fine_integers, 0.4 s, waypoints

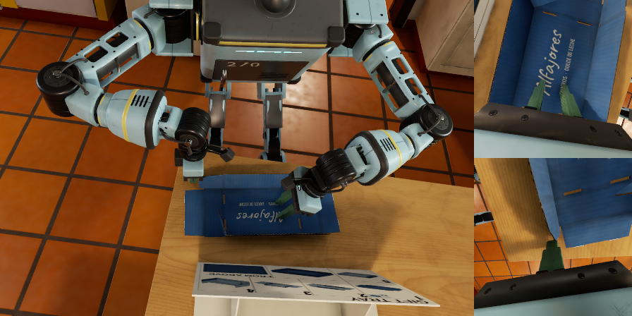R 418 -194 26, 0 0 -100, 100 0 0, 0. L 506 33 17, 0 -43 -90, -100 0 0, 30. Base. Camera 982 -192 942, -56 11 -82, 6 99 9
41781,-19425,2597,22165,22240,17,0,50629,3297,1663,19742,-19791,4512,3009,0,0,0

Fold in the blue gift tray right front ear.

40952,-17504,2565,22194,22271,-57,0,50633,3375,370,19844,-19822,4375,3015,-10,12,0
